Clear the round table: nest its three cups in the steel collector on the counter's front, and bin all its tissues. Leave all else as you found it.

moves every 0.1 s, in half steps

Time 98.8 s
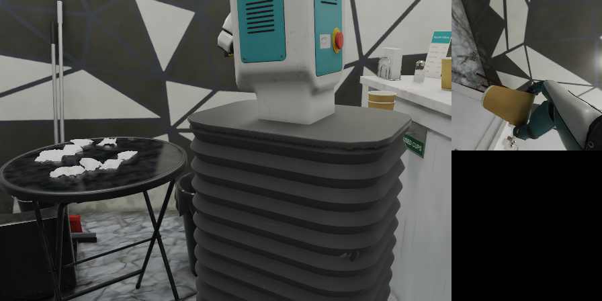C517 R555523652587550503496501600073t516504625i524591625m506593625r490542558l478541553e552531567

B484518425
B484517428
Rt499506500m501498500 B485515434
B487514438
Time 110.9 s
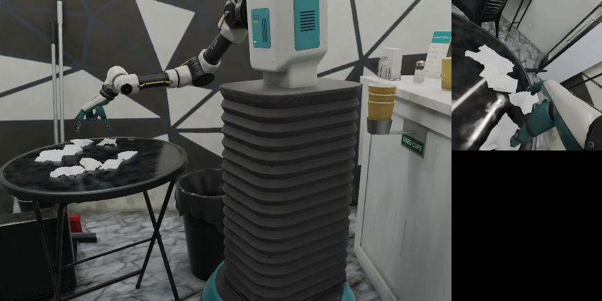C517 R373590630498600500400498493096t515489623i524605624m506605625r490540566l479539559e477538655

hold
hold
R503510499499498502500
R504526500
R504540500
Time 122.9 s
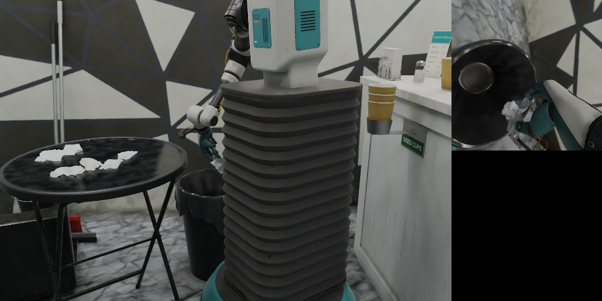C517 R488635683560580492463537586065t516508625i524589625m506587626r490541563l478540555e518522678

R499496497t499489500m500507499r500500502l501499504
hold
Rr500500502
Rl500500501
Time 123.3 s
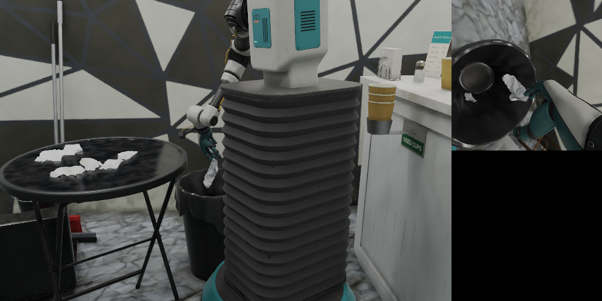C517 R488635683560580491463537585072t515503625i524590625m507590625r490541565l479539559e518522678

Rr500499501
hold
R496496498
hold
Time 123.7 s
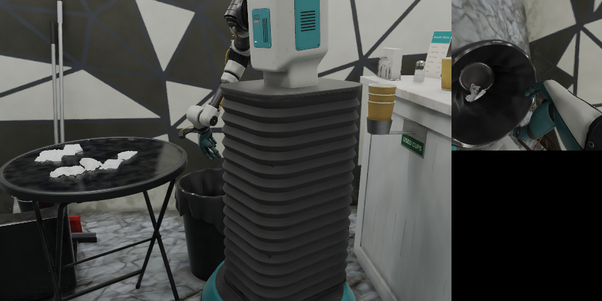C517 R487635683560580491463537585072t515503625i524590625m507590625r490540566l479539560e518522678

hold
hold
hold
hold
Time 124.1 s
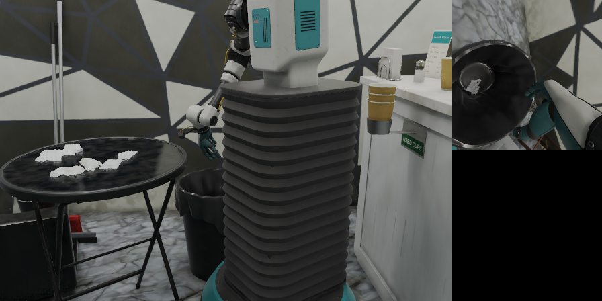C517 R487635683560580492463537585072t515503625i524590625m507590625r490540566l479539560e518522678

hold
R490488497502496496500t500488499i500512500m500513500
R479478498503492493500t500486499i500515500m500515500
R465464503507486486500
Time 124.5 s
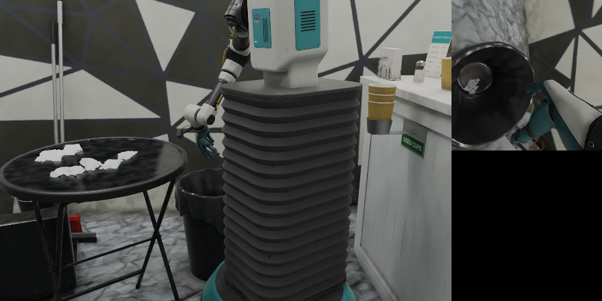C517 R484632683563578495461537585096t515491624i524604625m507603625r490540566l479539560e516522678

R457452510510482478500
R449444509511480477500t500499500
R443440499509480478500
R433442479503480484500
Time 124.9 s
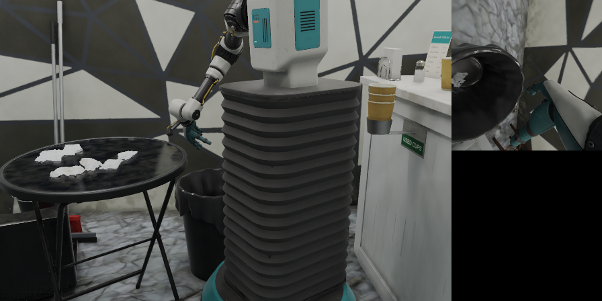C517 R473620684574566510455538581096t515489623i524603625m507605625r490540566l479539560e505519678

R422444460500480491500
R419448447495480496500
R418450440492480498500
R421450439491480500500
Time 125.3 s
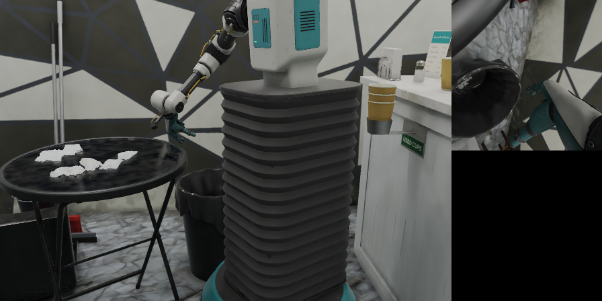C517 R456610673574565519444542571096t515489623i524603625m507605625r490540566l479539560e495519676

R423448438490478502500
R425446439489476504500
R424444441489476504500
R421442446489478504500
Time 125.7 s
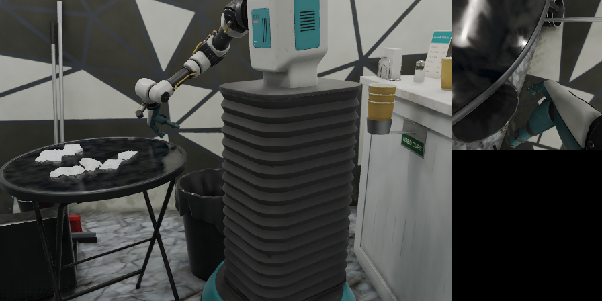C517 R439599661568568526432546557096t515489623i524603625m507605625r490540566l479539560e488520673

R422442451489476504500
R418440458489476508500
R416444462487476509500
R417450460484476510500
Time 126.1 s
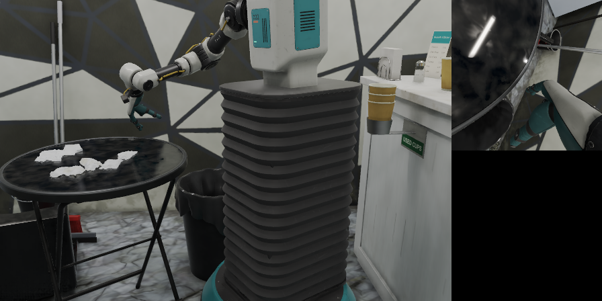C517 R420587652559575531421546539096t515489623i524603625m507605625r490540566l479539560e482524668

R422460454481476511500
R429474450479474512500
R433484445475474510500
R434492444474474512500
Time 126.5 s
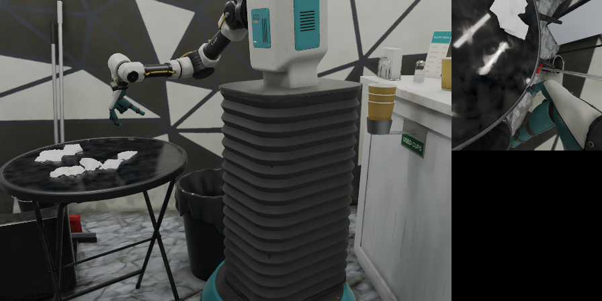C517 R404583641548583528412545516096t515489623i524603625m507605625r490540566l479539560e476531660

R434496444474476512500
R430498446475476515500
R428498447474474516500
R423500447476474517500
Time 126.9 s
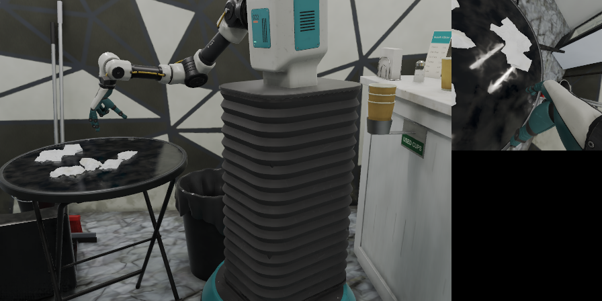C517 R388583630534592519407536491096t515489623i524603625m507605625r490540566l479539560e471538650

R422502449478476518500
R420504450479476521500
R416506448479476521500
R417510446481476522500
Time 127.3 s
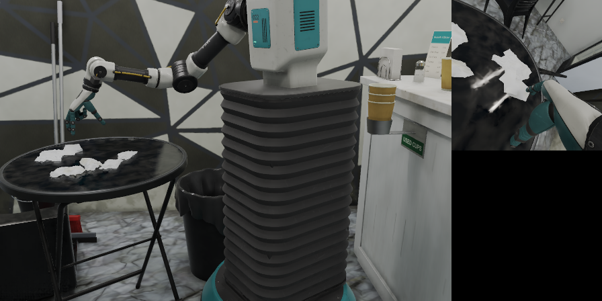C517 R369585618519598509407521469096t515489623i524603625m507605625r490540566l479539560e462541636

R416514444483476525500
R425518444486478524500
R434518444489480523500
R451514454491486518500
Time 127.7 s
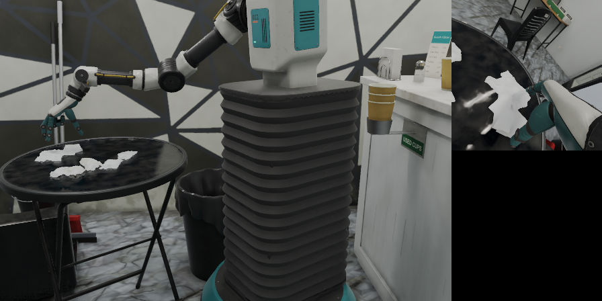C517 R352589605503600501412503453096t515489623i524603625m507605625r490540566l479539560e453538620

R470508470496492513500
R489502486498496508500
hold
hold
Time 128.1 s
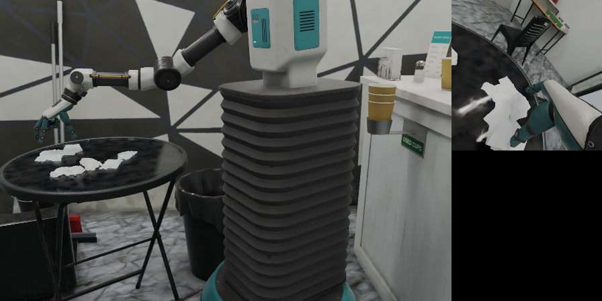C517 R349590603498600499413498451096t515489623i524603625m507605625r490540566l479539560e450535615

hold
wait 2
R506496501
R508496502
hold
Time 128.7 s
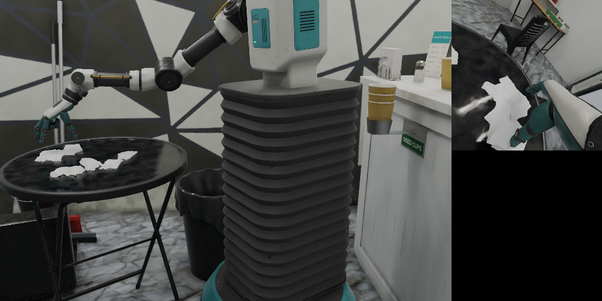C517 R350591603498600499413498451096t515489623i524603625m507605625r490540566l479539560e451536616

hold
R503494499
R503496499
R504508500
R504522500
R504534500
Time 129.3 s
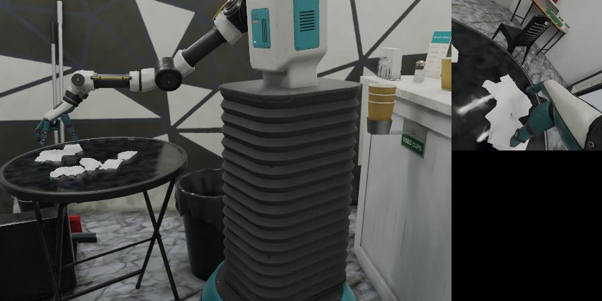C517 R350593603498600499413498451096t515489623i524603625m507605625r490540566l479539560e450536615

R504540500500502500500
R504534500
R504518500
R504506500
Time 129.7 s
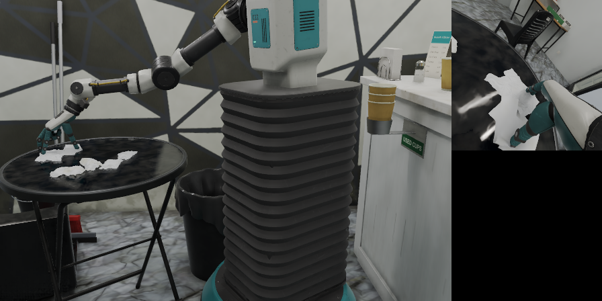C517 R350601603498600499412498452096t515488623i524603625m507605625r490540566l479539560e449534612

hold
R506500501
Rt500506501i500497500m500495500
Ri500496500
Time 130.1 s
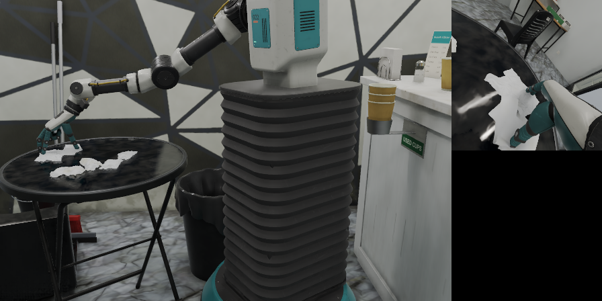C517 R350601603498600499412498452096t515489623i524602626m507604625r490540566l479539560e448534611

Rt500508501i500497500m500495500
Ri500501499m500495500
Rm500495500
Rm500495500
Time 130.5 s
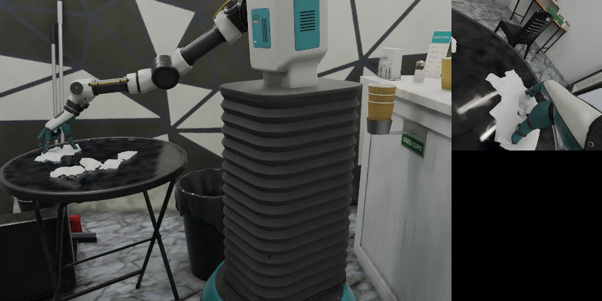C517 R350601603498600499412498452089t515493624i523596627m507597625r490540566l479539560e448534612

Ri500507498m500495500
Rt500504500m500495500
Rt500507500m500495500
Rm500495501
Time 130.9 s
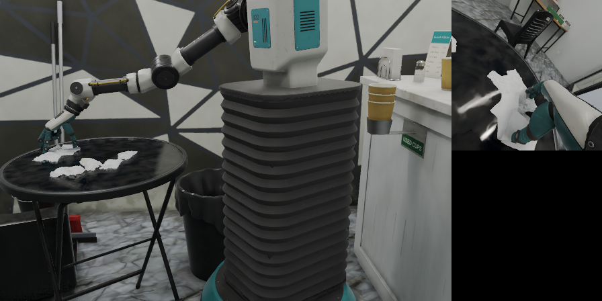C517 R350601604498600499412498452086t514495624i523601626m507591625r490540566l479539560e448534611

Rt501507500m500495500
Rt501508501m500495500
Rt500508501m500495500
Rm500495500
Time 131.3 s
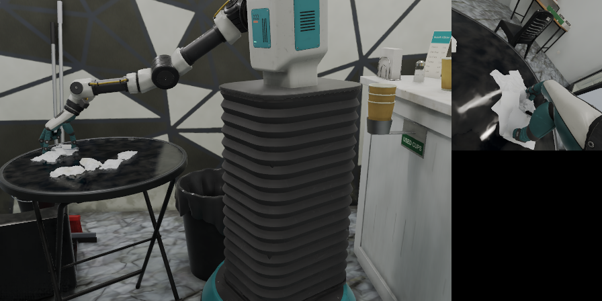C517 R350601604499600499412499452077t515501624i523601626m506585625r490540566l479539560e448534611

Rm500495500
Rm500495500
Rt501505500m500495500
Rm500495500
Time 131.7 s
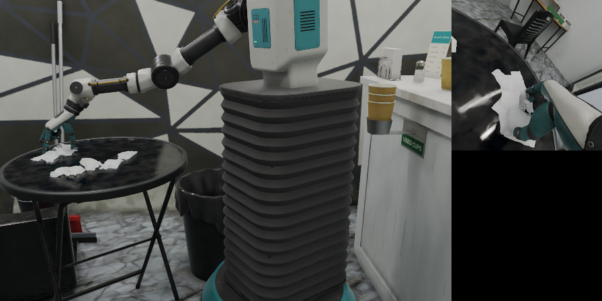C517 R350600604499600500412499452072t514503624i523601626m506579625r490540566l479539560e448534611

Rt501500500m500495500
Rm500495500
Rm500495500
Rm500495500
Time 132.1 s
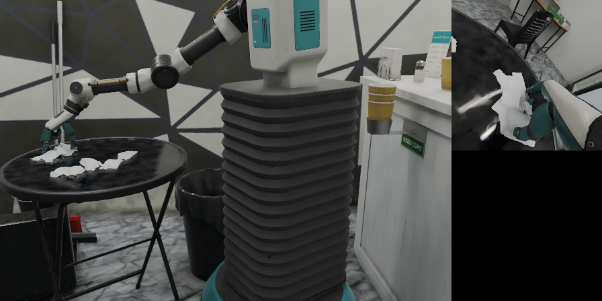C517 R350601604499600499412499452069t514503624i523601626m506573625r490540566l479539560e448534611

Rm500495500
Rm500495500
Rm500495500
Rm500495500
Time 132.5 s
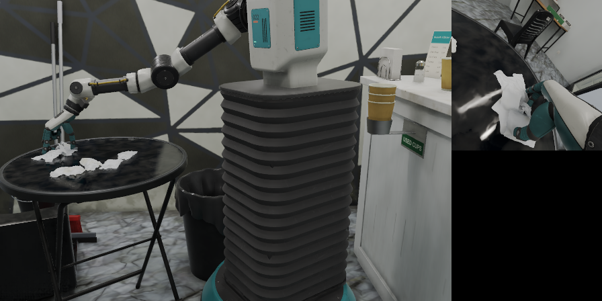C517 R350600603499600499412499452066t514503624i523602626m506566625r490540566l479539560e448534611

Rm500495500
Rm500495500
Rm500495500
Rm500495500
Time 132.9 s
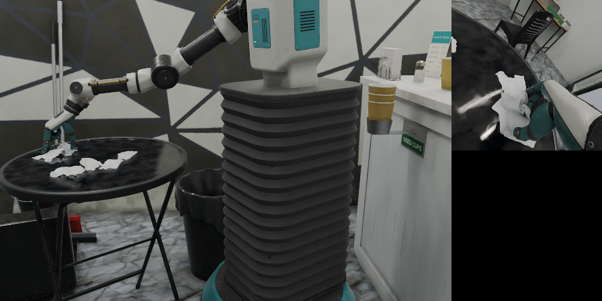C517 R350600603499600499412499452063t514503624i523602626m506560625r490540566l479539560e448534611

Rm500495500
Rm500495500
Rm500495500
Rm500495500
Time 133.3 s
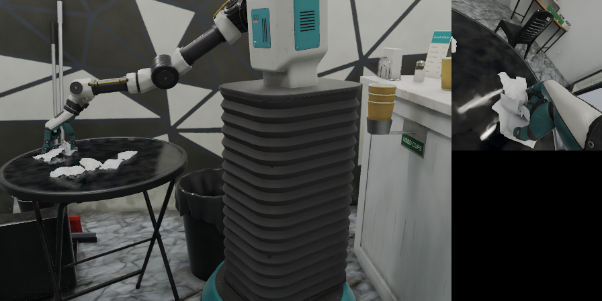C517 R350600603499600499412498452059t514503624i523602626m506554625r490540566l479539560e448534611

Rm500495500
Rm500495500
Rt501507500i501500500m500498499
Rt501520500i500493502m499494496r500501498l500500498
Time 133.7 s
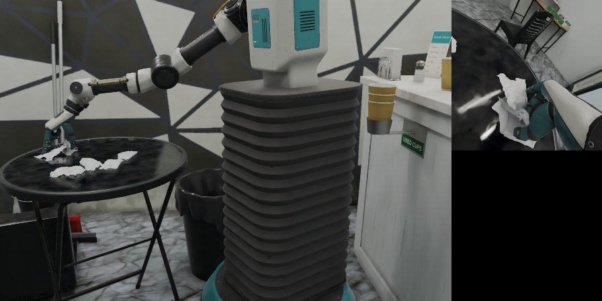C517 R350601603499600499412498452056t514504624i523601626m506548625r490540566l479539560e448534611

Rt501507500i500498499m500499500r500501500l501500500
Rt501506500i500500499r500500501
Rt500505500i500503498l500500501
hold
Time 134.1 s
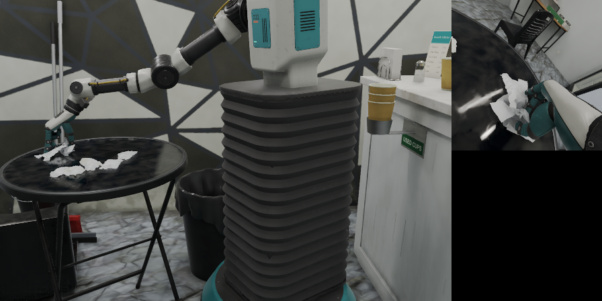C517 R350600604499600499412499452043t515513624i523595627m506547625r490540566l479539560e448534611

hold
Rt501506500i501505498
Rt501506500i501508498
Rt501506500
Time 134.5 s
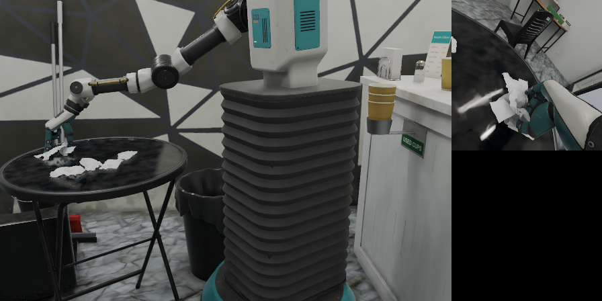C517 R350600604499600499412499452040t515517624i524597627m506547625r490540566l479539560e448534611

Rt500506500
Rt500505500i500503499
Rt500505500
Rt501502500i499500500m500499500
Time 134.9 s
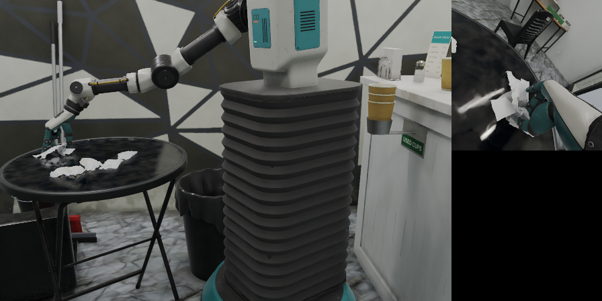C517 R350600604499600499412498452038t514522624i524603625m506547625r490540566l479539560e448534611

Rt502514497i499493502m499494497r500500498l500500498
Rt503525493i499487503m498489493r500500497l501500497
R505502498t503529490i500484503m498487492r500500497
R505494498i500487502m498490494r500500497l501501497
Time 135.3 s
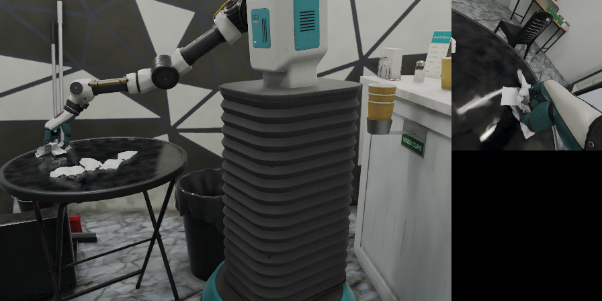C517 R349600603498600499412498452010t520541620i523591628m505541622r490540563l479539557e448534611

R508486502i500489501r500500497
R508466502t498509496i500493499m499495496r500500497l500500498
R504440500i500496499r500500497l500500498
R504424500t497507497i500498499l500500498
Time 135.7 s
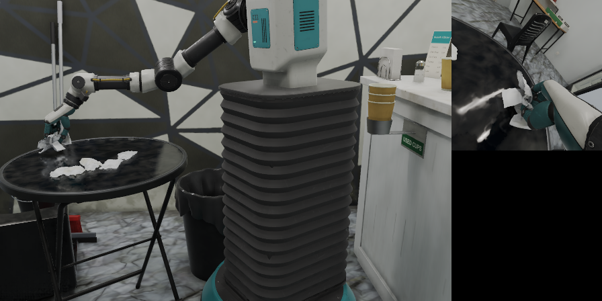C517 R350592603498600499412498452000t521548617i523582628m505537619r490540560l479540554e451536615

R503418499t497509497i500497499r500501497l500501498
R503432499l500501498
R503452499t498510496i500497499
R504476500t498514495i500493498r499501499l500501499
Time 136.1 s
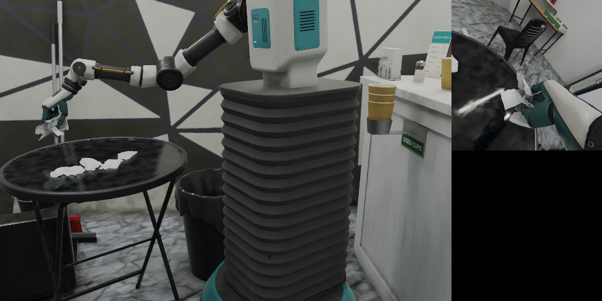C517 R350581603498600499412498452000t521550617i523578627m505537619r491541557l479541552e451536619

R503488499l500501499
Rr499501499
Rt497509496r500501499
Rr500502499
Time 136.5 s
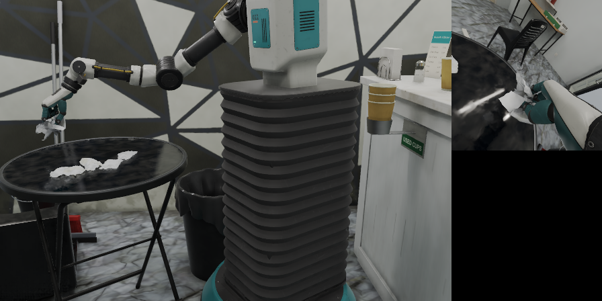C517 R350580603498600499412498452000t522559615i523573625m505536619r490542556l478542551e451536619

Ri500499500
R504494500
R514494507500498496500
R527492518502496492500
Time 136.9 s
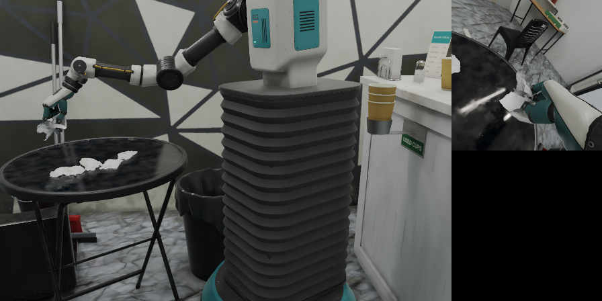C517 R352580605501600499413500451000t522559616i523573625m505536619r490543556l478542551e451536620

R550488531504494487500
R569486542508492479500
R583488549510490474500
R589490550514488471500
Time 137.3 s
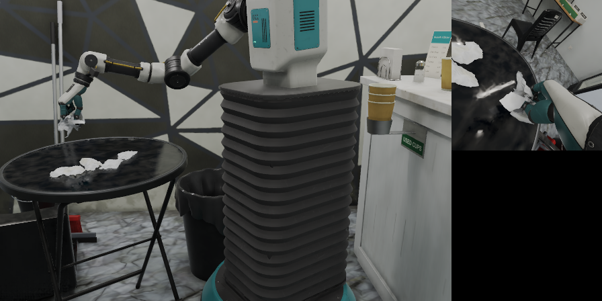C517 R367578614515599506417516446000t522559615i523573625m505536619r490543556l478542551e456536632

R594494550515488469500
R593496547515488469500
R595498548517488468500
R595500548517486468500m500497499
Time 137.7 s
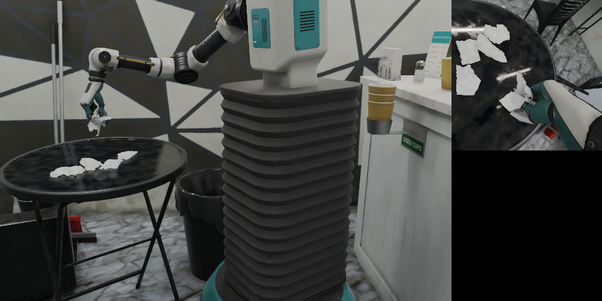C517 R387578625535591521429540443000t522559615i523573625m505536619r490543556l478542551e463534646

R593502547517486468500
R592502549518486467500
R589502550518486467500i500498499
R588504552517486468500t497505497
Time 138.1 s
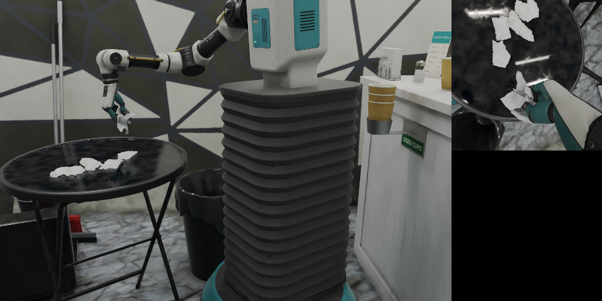C517 R406579636551578536447562443000t522560615i523573625m505535619r490543556l478542551e468528657

R587510555517488470500
R585514559517490470500
R583524562517490470500
R579532561513492473500
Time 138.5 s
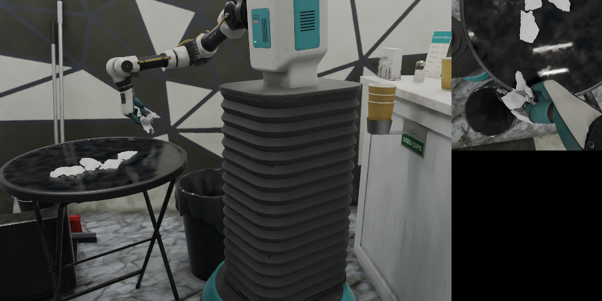C517 R424583649563560549466578448000t522560615i523573625m505535619r490543556l478542551e473520666

R578540560511494477500
R575544556507494481500
R576554550503496484500
R574558545501498489500
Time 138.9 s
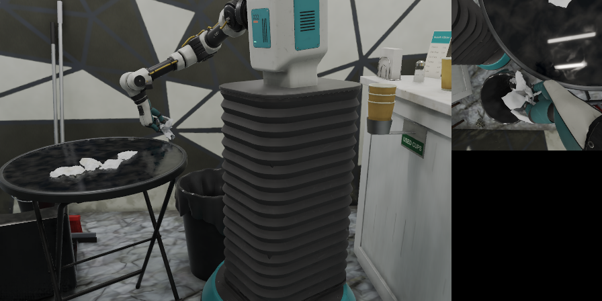C517 R440594661569549554479584450000t522560615i523573625m505535619r490543556l478542551e478516671

R576564537499498493500
R576564530495498496500
R576568526492500498500
R577570524490500502500
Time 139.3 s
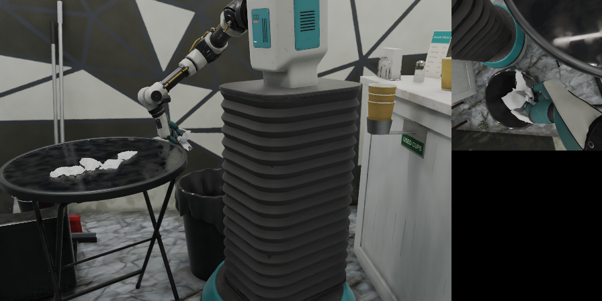C517 R456609668570549552482583447000t522560615i523573625m505535619r490543556l478542551e486517674

R577570524489500508500
R576566526490500511500
R576562530492500512500
R578560536491502514500
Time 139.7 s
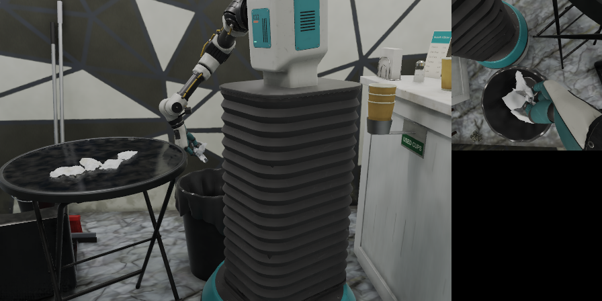C517 R473624674566557549476577441000t522561615i523573624m505535619r490543556l478542551e495518677

R576552537493502514500
R574546536494504513500t497504498
R558532528497502510500t495492504i500502501m501510504r500499502l500499501
R538518518499500506500t494465510i500511501m502535508r500496504l501498503
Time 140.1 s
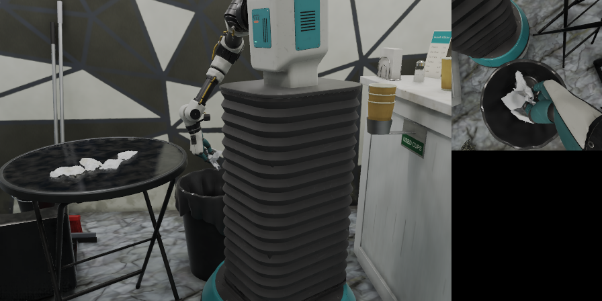C517 R486634681562564545469573439000t522559616i523574625m505538620r490542557l478541552e505518679

R518506509t494451511i501518501m502552508r500498508l501498507
R506500501499500502500t494447506i501516500m501550503r500499505l500499505
R501496498t497466499m499527498r500500503
Rt499485498m499509498r500500502l500500502
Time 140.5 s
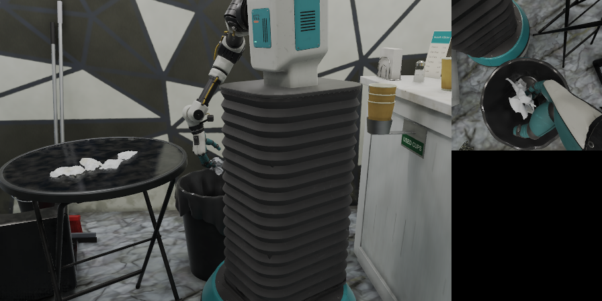C517 R488635682561565545468572439075t515502625i524592626m506593625r490540563l478539557e507518679

Rr500500502
Rr500500502
Rr500500502l501500501
hold
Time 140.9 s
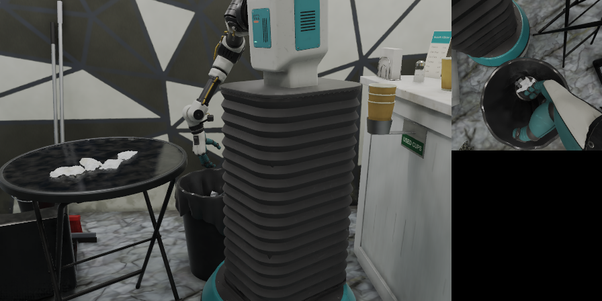C517 R488635682561565545468572439077t515501624i524592625m506593625r490540566l479539559e507518679

R499496497
R495496496
hold
hold
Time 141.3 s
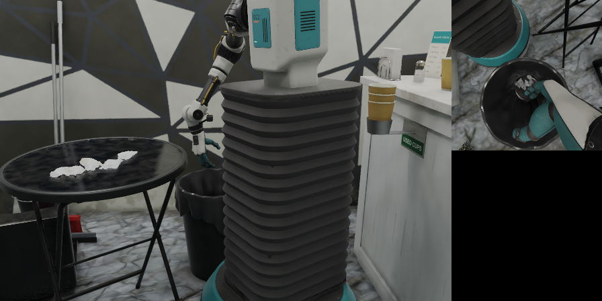C517 R487635682561565545468572439077t515501624i524592625m506593625r490540566l479539559e507518679

hold
hold
hold
hold
